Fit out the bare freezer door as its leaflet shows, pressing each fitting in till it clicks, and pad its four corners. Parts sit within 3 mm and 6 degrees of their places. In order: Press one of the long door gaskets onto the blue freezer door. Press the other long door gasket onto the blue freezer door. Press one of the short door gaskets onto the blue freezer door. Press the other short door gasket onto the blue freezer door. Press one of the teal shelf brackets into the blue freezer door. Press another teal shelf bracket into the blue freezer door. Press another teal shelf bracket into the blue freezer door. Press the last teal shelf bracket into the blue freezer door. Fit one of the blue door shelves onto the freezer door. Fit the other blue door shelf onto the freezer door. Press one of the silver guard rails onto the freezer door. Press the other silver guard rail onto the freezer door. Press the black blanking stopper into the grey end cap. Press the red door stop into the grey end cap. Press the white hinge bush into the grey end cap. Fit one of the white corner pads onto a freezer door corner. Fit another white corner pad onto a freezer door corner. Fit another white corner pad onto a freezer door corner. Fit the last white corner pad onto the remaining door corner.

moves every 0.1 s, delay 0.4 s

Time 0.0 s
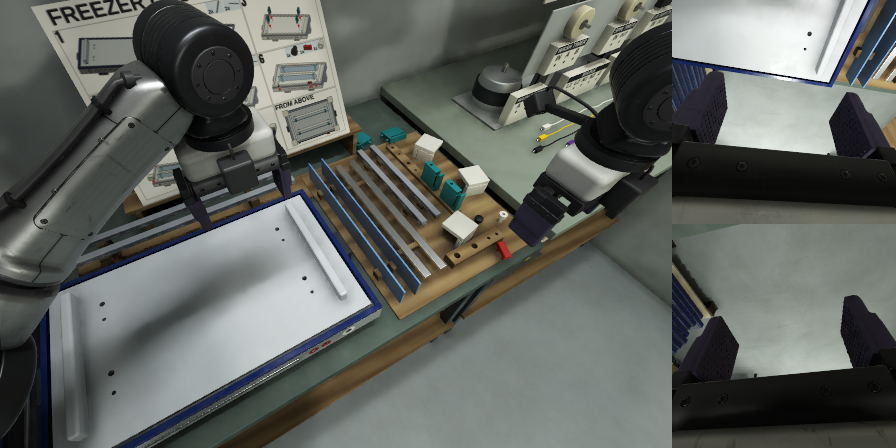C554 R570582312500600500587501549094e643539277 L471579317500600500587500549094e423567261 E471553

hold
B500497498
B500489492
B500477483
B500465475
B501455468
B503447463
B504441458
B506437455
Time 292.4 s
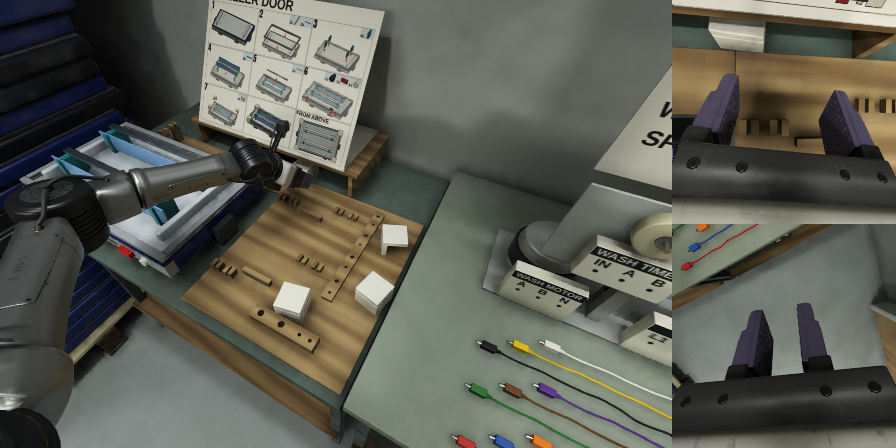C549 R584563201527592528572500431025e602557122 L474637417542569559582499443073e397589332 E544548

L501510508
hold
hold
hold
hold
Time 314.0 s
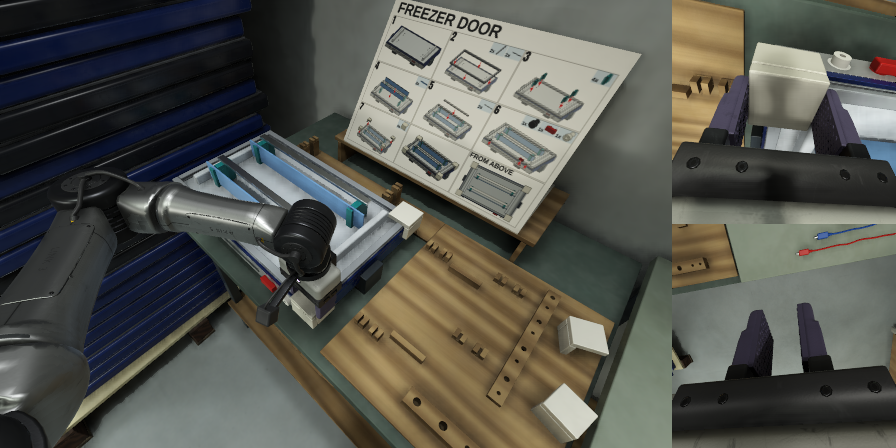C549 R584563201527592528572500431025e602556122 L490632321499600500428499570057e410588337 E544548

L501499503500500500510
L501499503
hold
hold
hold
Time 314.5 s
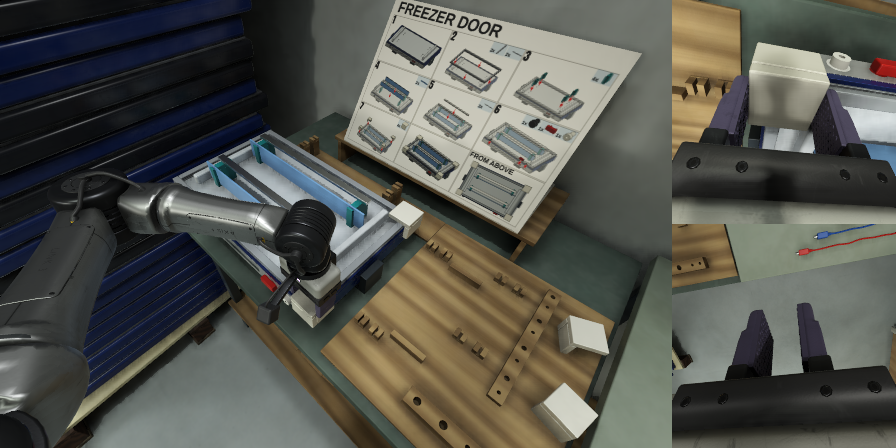C549 R584563201527592528572500431025e602556122 L490634322499600499428500570057e410589338 E544548

hold
hold
L504492498500500500505
L508485495500499500500
L514487494500495500500
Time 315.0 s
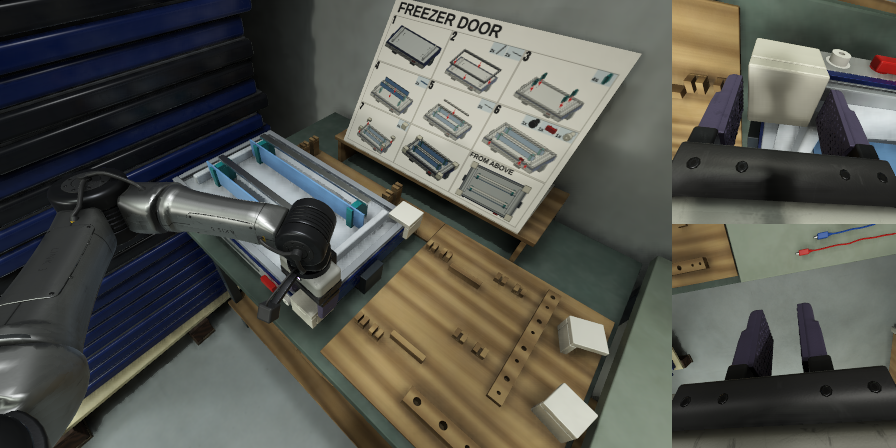C549 R584563201527592528572500431025e602556122 L490633323499600500428500570067e410589337 E544548

L518495492500492500500e521501505
L526499489500489500500e530503506
L535500486500487500500e541507506
L543500483500485500500e549509505
L548500480500483499500e555508502
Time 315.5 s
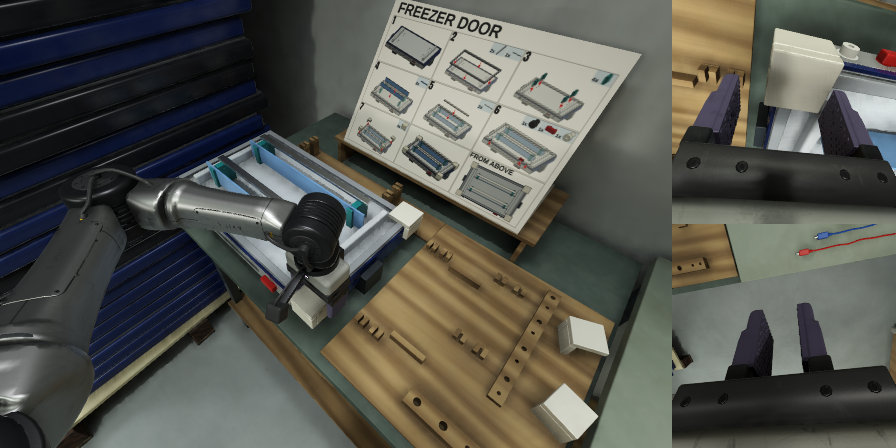C549 R584563201527592528572500431025e602556122 L495629321499600500425500566072e414588339 E544548

L550500479500482500500
L551500479500482500500
L551500479500482500500
L551500479501481499500
L550500478501481499500
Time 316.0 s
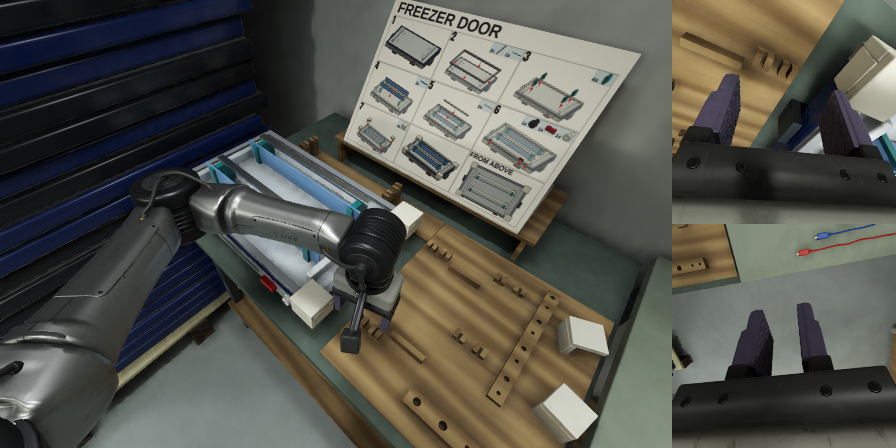C549 R584563201527592528572500431025e602556122 L516629312500600500410500543072e436591341 E544548

L550500478500482500500
L551500478500482500500
L552501478500482499500
L551502478500482499500
L549504479500482499500
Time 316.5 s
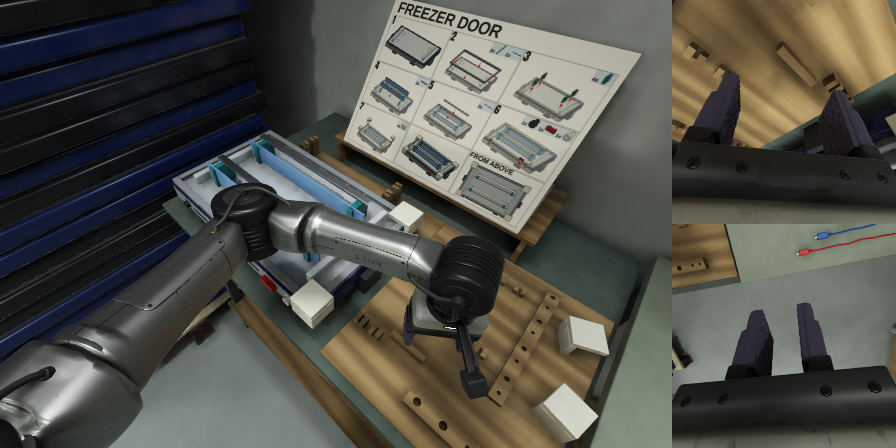C549 R584563201527592528572500431025e602556122 L543629301499600500400499510072e466595336 E544548

L549507479501482499500
L549510480501482499500
L545511481500484499500
L538511484500486499500
L529510489500488500500
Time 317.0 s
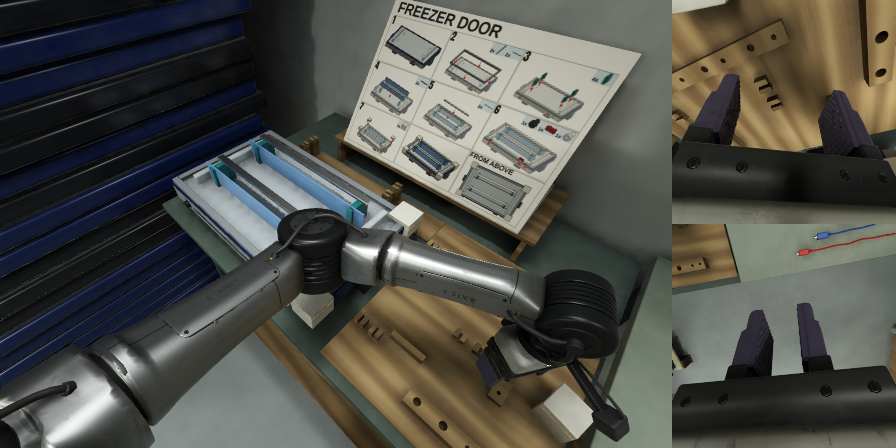C549 R584563201527592528572500431025e602556122 L571630289499600500403499476072e493595322 E544548

L521510492500490500500
L515514495
L509517497
L505512498501500499500
hold
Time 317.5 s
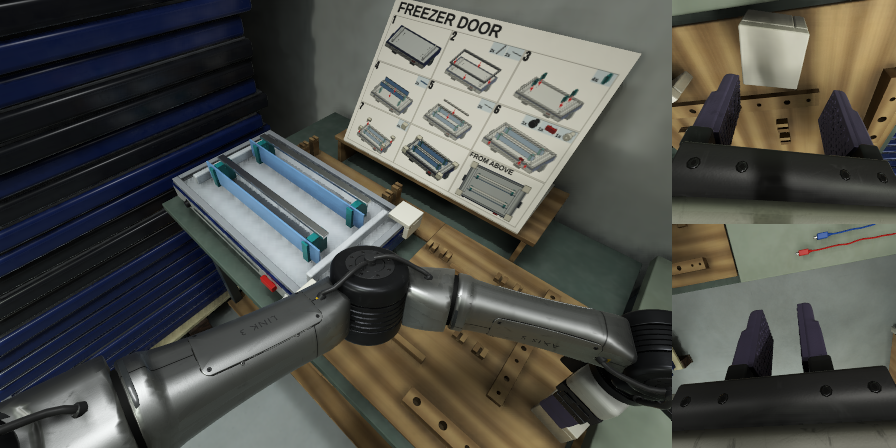C549 R584563201527592528572500431025e602556122 L591636281499600500413499451072e511594303 E544548

hold
hold
L499506501
L499511501
L500513501
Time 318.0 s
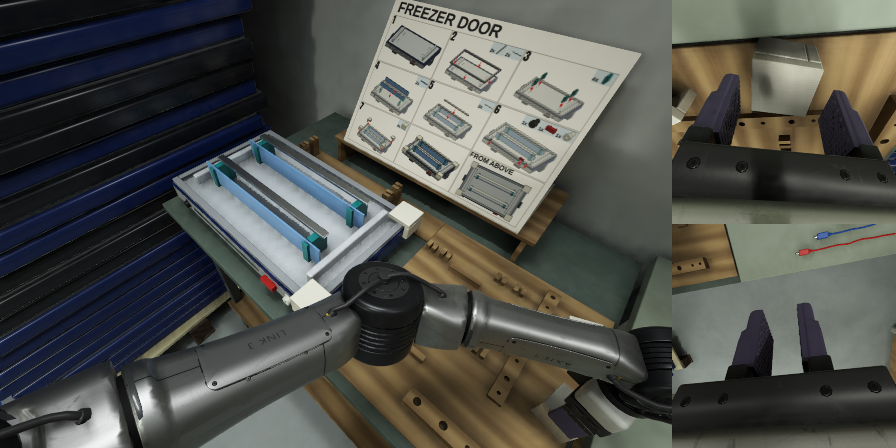C549 R584563201527592528572500431025e602556122 L595641279500600501415500448072e514596298 E544548

L501511500
L500506500
hold
L500500500
L500500500499500500460
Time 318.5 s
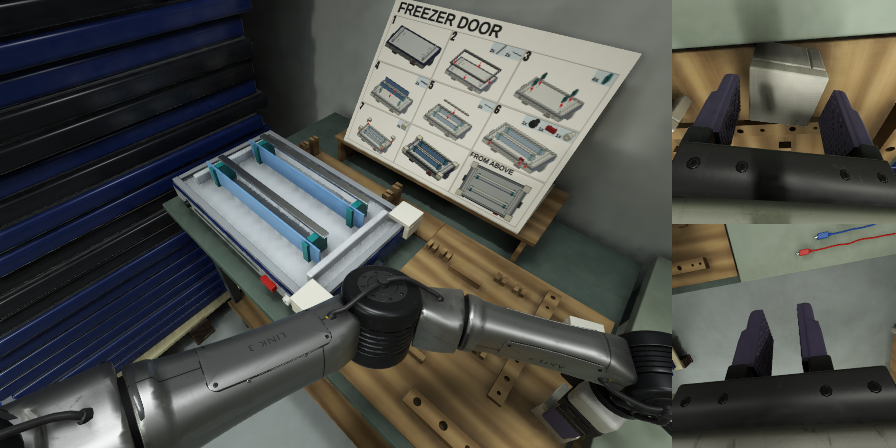C549 R584563201527592528572500431025e602556122 L595645280500600501415500448072e514598297 E544548

L500500500499500500460
L500500500500500500460
hold
L500500500500500500460
L500500500500500500460
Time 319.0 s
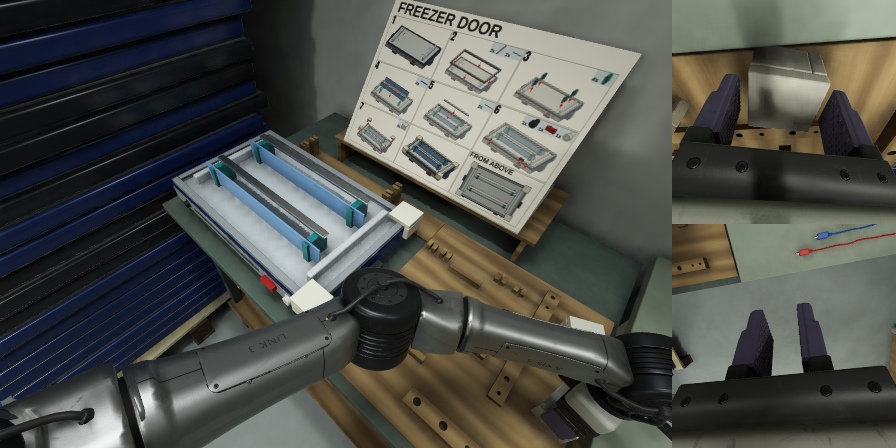C549 R584563201527592528572500431025e602556122 L595646279500600500414500448072e514598297 E544548

L500499500500500500490
L500494500500500500490
L501489500500500500490
L501485501
L501483500
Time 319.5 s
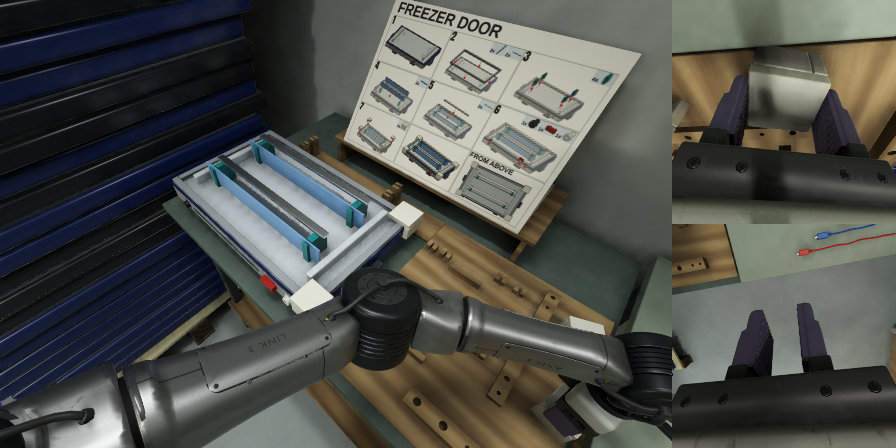C549 R584563201527592528572500431025e602556122 L595646279500600500414500448057e514599297 E544548

L500483500
L500484500
L500490500
L500496500
hold
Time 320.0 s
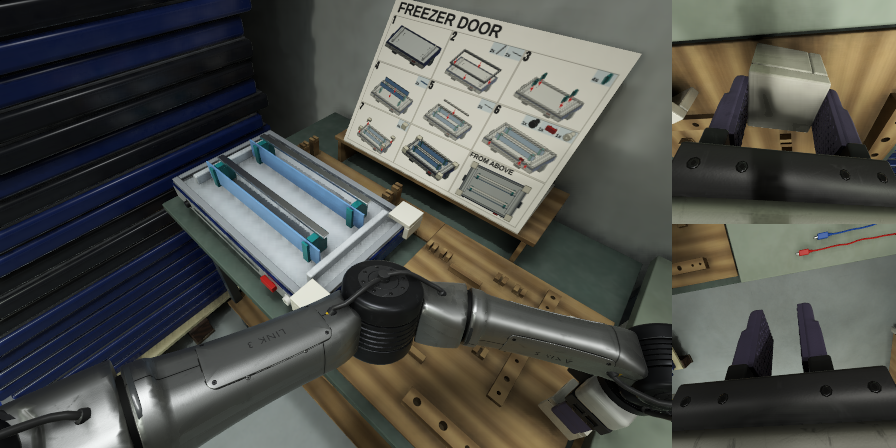C549 R584563201527592528572500431025e602556122 L595639279500600500415500448057e514595298 E544548

hold
L490492507500502500500
L480482513500504500500
L472475520500505500500
L467472522500506500500
L463471524500506501500
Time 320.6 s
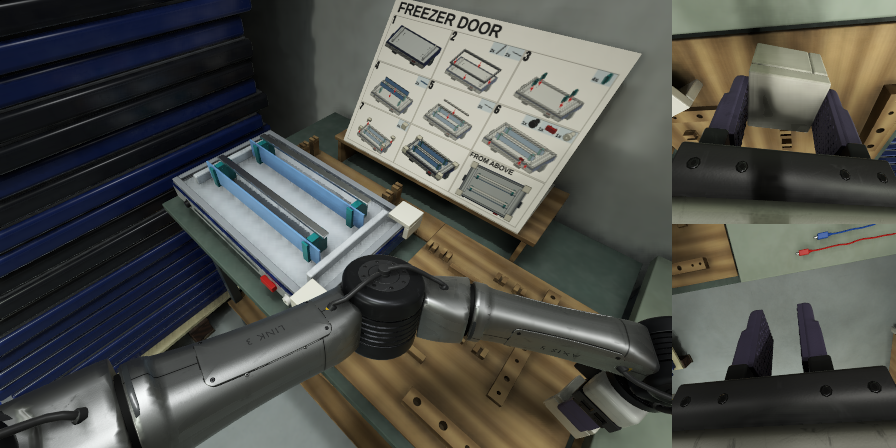C549 R584563201527592528572500431025e602556122 L595636279500600500414500448057e515593298 E544548

L461472526500506501500e467485535
L458475528499507501500e462481536
L456477529499507501500e459475535
L454481530500507501500e457475532
L454483530500508501500
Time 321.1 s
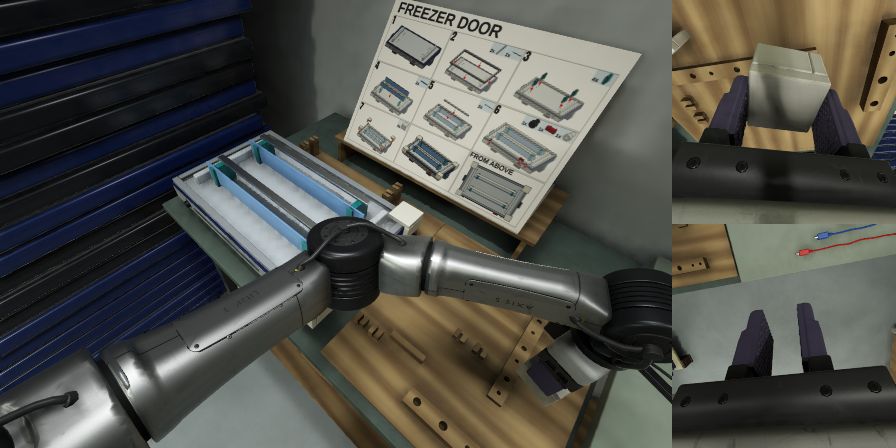C549 R584563201527592528572500431025e602556122 L580623289500600500410500456057e502590315 E544548

L453487530499510500500
L453490530499511500500
L452494530500510501500
L452496531500510501500
L452498531500510501500
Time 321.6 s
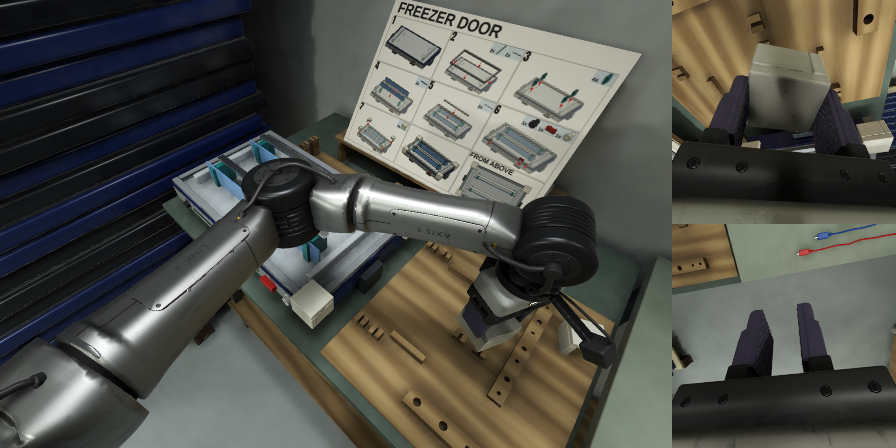C549 R584563201527592528572500431025e602556122 L557612304500600500405500469057e480579332 E544548

L453499531500509501500
L453500531500508500500
L453500530500509500500
L453500530500509500500
L454500530500509501500
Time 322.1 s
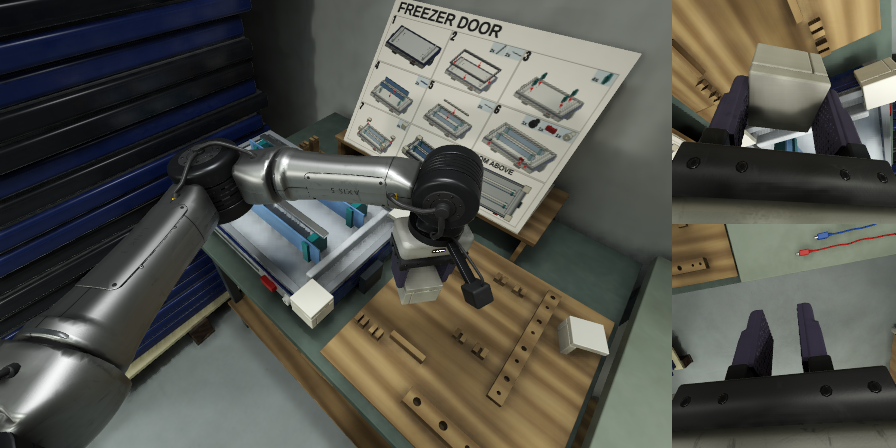C549 R584563201527592528572500431025e602556122 L531608321500600500401500487057e453578341 E544548

L453500531500509501500
L453500531500508500500
L452500531500508500500
L453501530500509501500e457494487
L454501530500509501500
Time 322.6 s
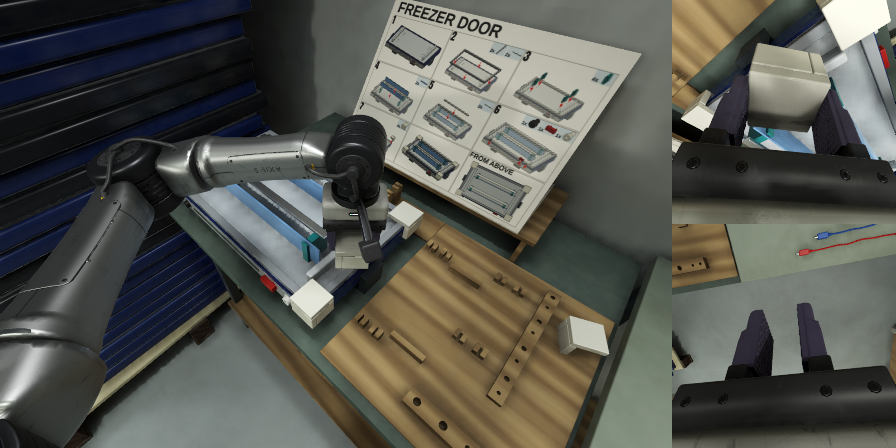C549 R584563201527592528572500431025e602556122 L506608337500600500400500504057e425578342 E544548

L454500531500508500500
L453500531500508500500
L453500531500509500500
L454501531501509500500
L454500531501509500500
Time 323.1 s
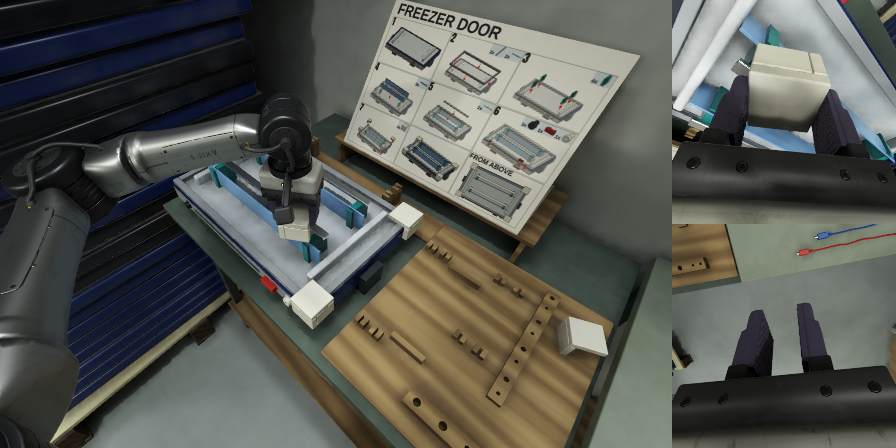C549 R584564201527592528572500431025e602557121 L481609353499600500402499520057e402577336 E544548

L453500530500509501500
L453501530500509501500
L454502530501510500500
L454503530501511500500
L454505530500510501500
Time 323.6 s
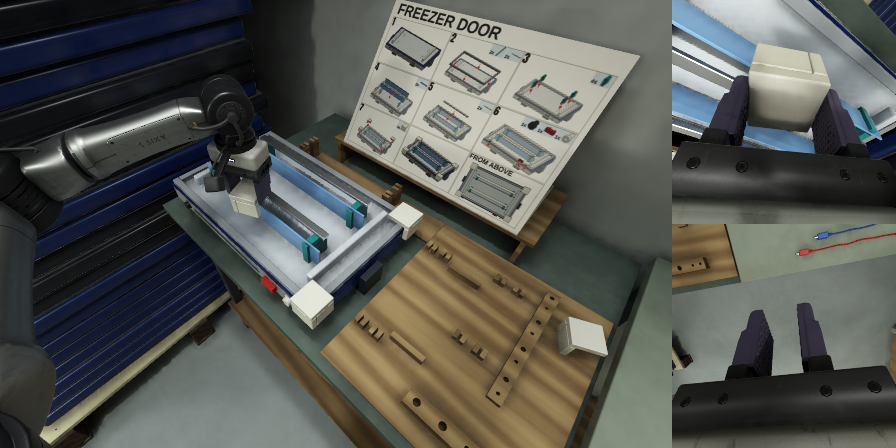C549 R584564201527592528572500431025e602557121 L456609370500600500407500536057e387575328 E544548

L454507530500509501500
L454510530501507500500
L455513529501507500500
L457517528500507501500
L459519527500507501500
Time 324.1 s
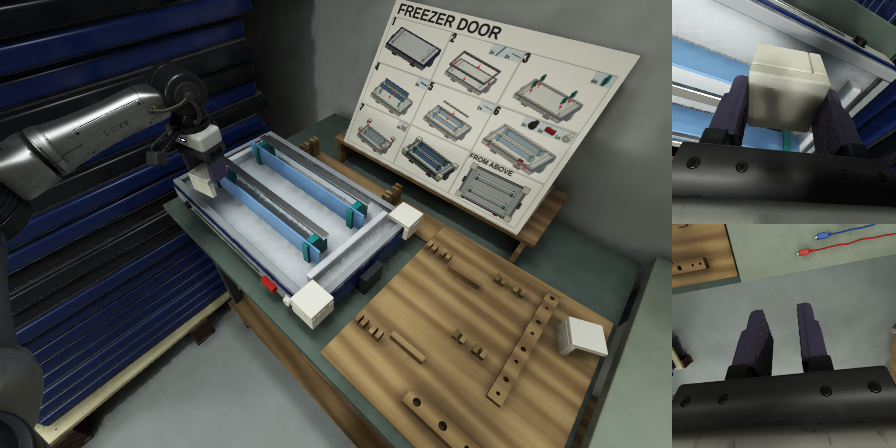C549 R584564201527592528572500431025e602557121 L430611386499600500415499553057e380574324 E544548

L464519524501507500500
L470518521501507500500
L480519516501505501500
L490520512500503501500
L498522507
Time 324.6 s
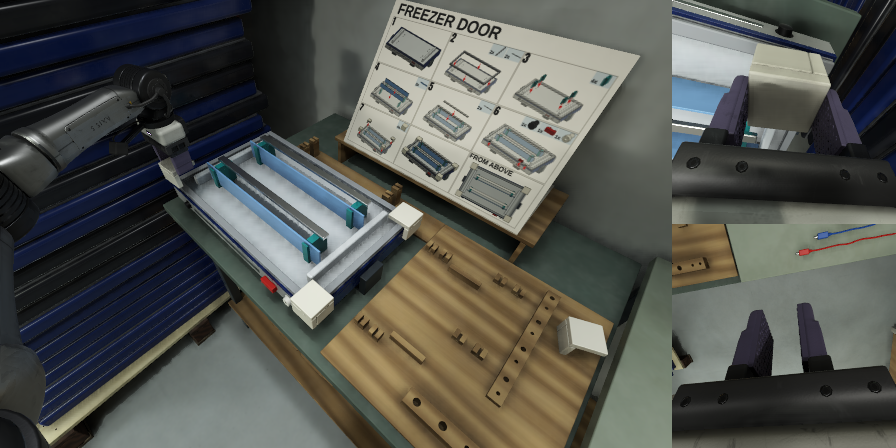C549 R584564201527592528572500431025e602557121 L406618402499600499423499564057e382575325 E544548

L503521503
L504513500
hold
hold
hold
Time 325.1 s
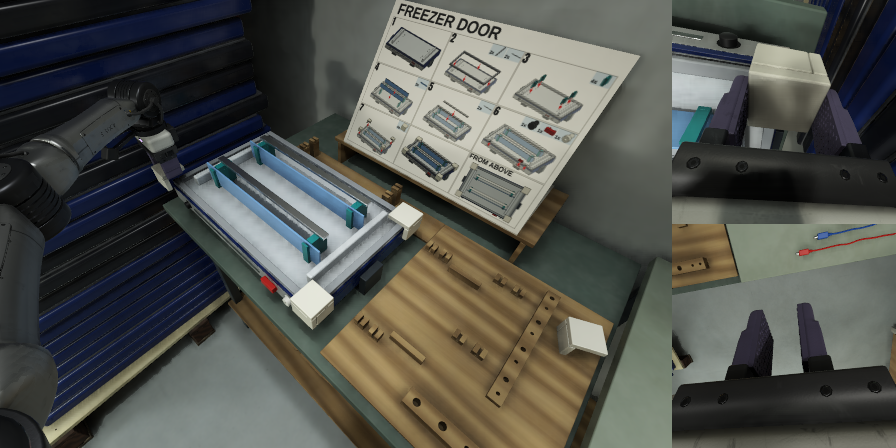C549 R584564201527592528572500431025e602557121 L396629410499600500428499569057e389579329 E544548

L504502501
L506505502
L506506501
L503505500
L502503500
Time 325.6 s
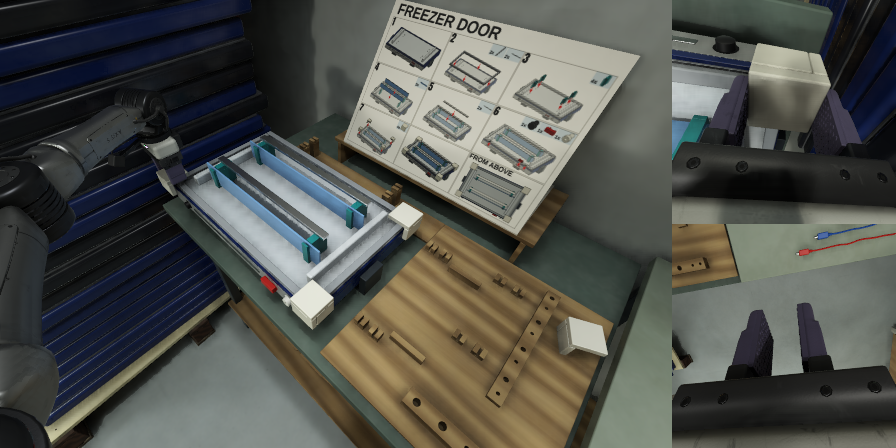C549 R584564201527592528572500431025e602557121 L397632410498600500428499569057e389580329 E544548

L502502501
L503501501
L504500500501500500515
L504500500501500499510
hold
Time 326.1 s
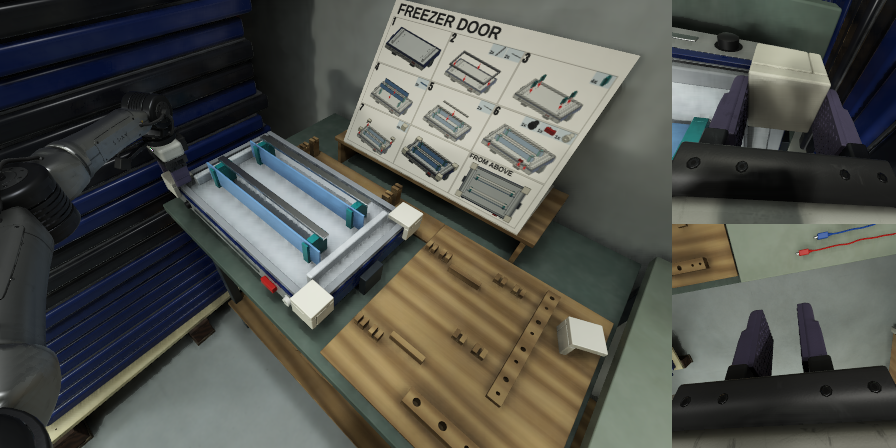C549 R584564201527592528572500431025e602557121 L399634410498600500428499569057e391581330 E544548

hold
hold
L499500500500500500500
L499500500
hold
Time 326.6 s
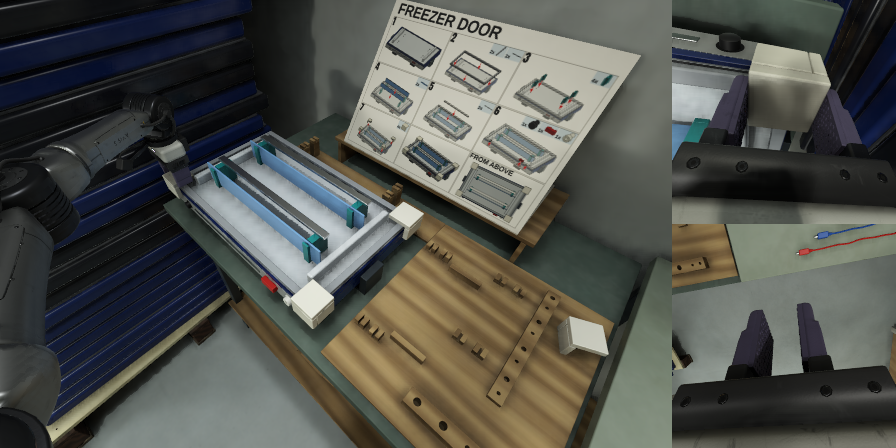C549 R584564201527592528572500431025e602557121 L400634410498600500428499569061e390581330 E544548

hold
hold
hold
L501490498
L503481496500501500500
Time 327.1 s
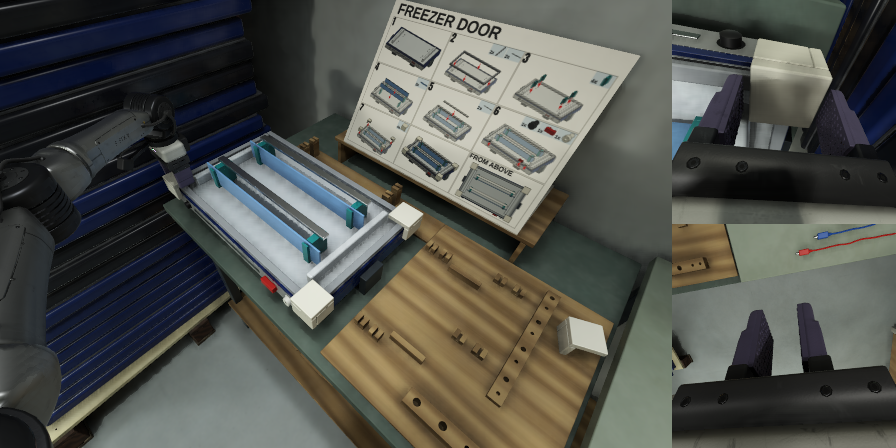C549 R584564201527592528572500431025e602557121 L400634410499600500428499569067e391581330 E544548

L503482495500504501500
L504488493499507501500
L507491489499511501500
L509490486499514501500
L511488482498517501500
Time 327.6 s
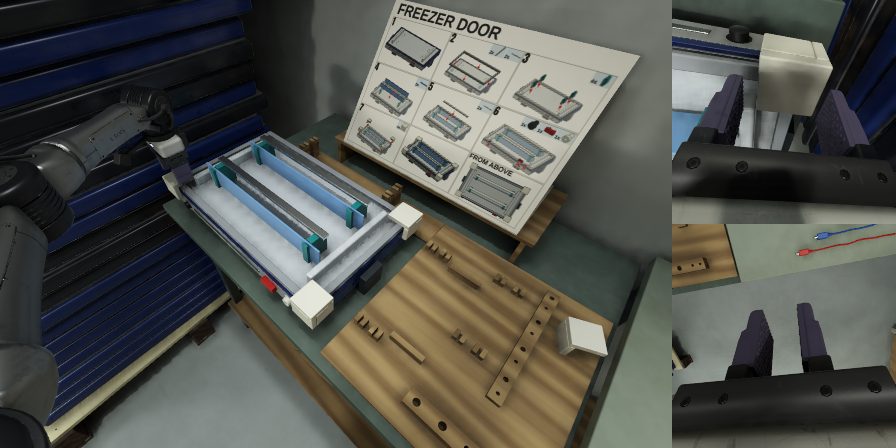C549 R584564201527592528572500431025e602557121 L401629409499600501429499570067e389580329 E544548

L513487480498519502500
L514486479499519502500
L514486478499519502500
L513486478498519502500
L513486479499519502500
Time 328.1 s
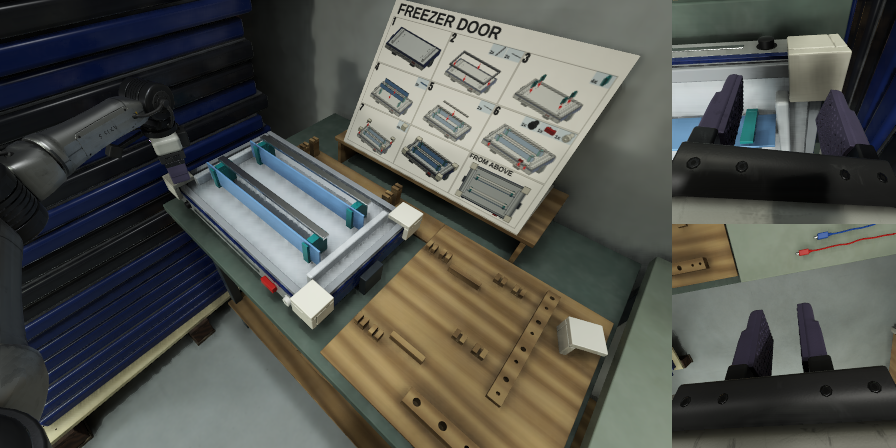C549 R584564201527592528572500431025e602557121 L405623402496600499449499586067e383577326 E544548

L514486480499519502500
L514487479499519502500
L514486479499519502500
L514486479500519502500e494499494
L514486480500518502500e495500495
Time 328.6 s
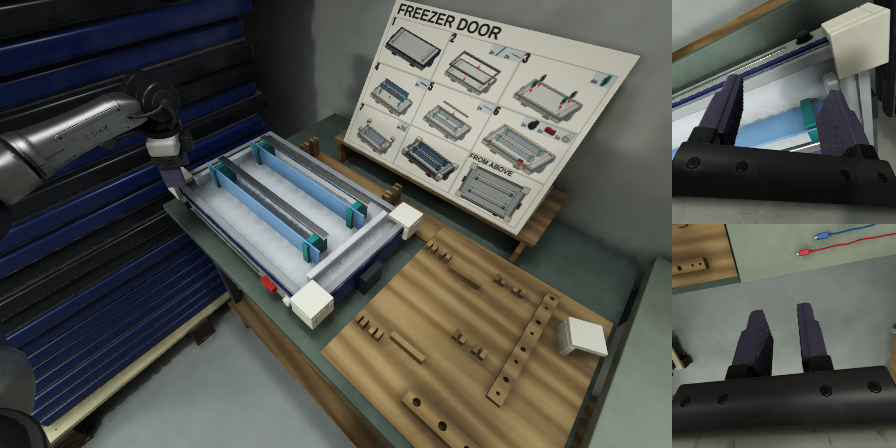C549 R584564201527592528572500431025e602557121 L412617391492600500479498598067e376573320 E544548

L514486480500518502500e495499496
L514486480500519502500e495498496
L514486479500519503500e496498497
L513486479500519503500e496499497
L514486480500519502500e497499498
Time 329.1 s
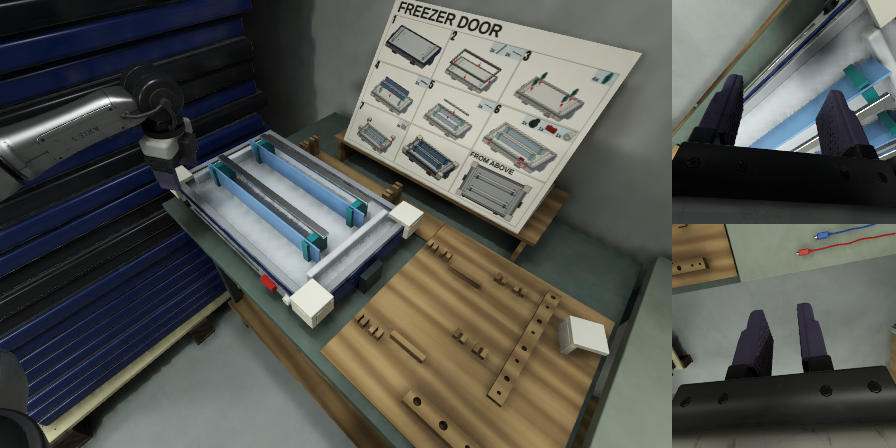C549 R584563201527592528572500431025e602556122 L420607379488599504517498598067e373571317 E544548

L514486481500519502500e499499499
L515486481501519502500
L515487481501519501500
L515487480501519501500
L514486481501519502500
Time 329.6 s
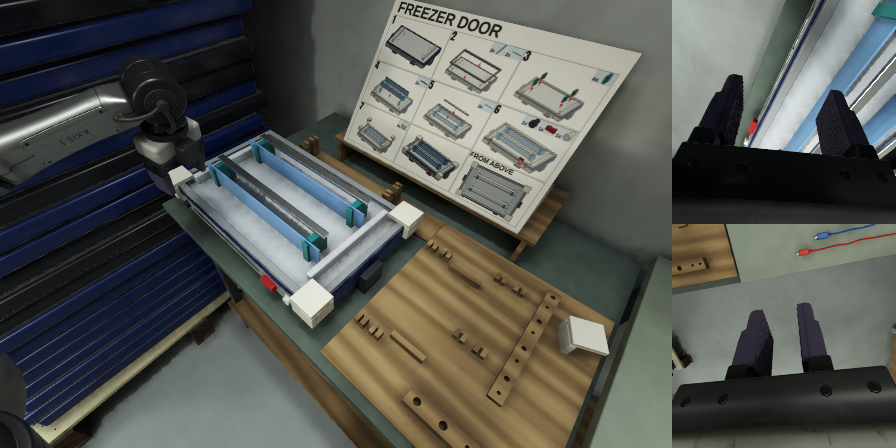C549 R584563201527592528572500431025e602556122 L427600368486598510551499586067e371570315 E544548

L515486482502519502500
L516486482502518501500
L515486481502518501500
L515486481502519501500
L515486481502519501500
